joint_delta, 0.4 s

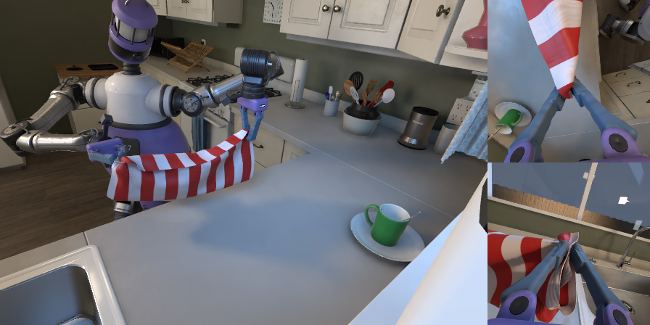R joints 75 0 -79 87 -21 -36 -92, 563 221 1134, 67 72 20, 73 -68 0, 4. L joints 12 120 2 98 122 -100 -38, 349 522 1145, 0 0 -100, -71 -71 0, 4. Torso joints 188. Camera 1100 587 1471, -87 -9 -49, -14 99 7

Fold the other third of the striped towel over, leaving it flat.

R479551467573527469482502 L535467438559465542526497
